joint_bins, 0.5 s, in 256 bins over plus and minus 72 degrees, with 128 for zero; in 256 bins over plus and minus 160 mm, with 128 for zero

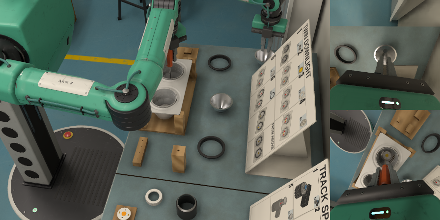R joints 89 10 -84 100 -89 95 139, 491 70 951, -1 2 -100, 76 65 0, 25. L joints 84 20 -79 42 -100 91 -78, 806 252 881, 0 0 -100, 98 -17 0, 9. Torso joints 568. Base. Camera 738 -957 1868, -18 65 -74, 98 19 -6

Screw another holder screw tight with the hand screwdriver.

128 127 128 128 128 129 77 0 128 128 128 128 128 128 128 23 128 128 128 128
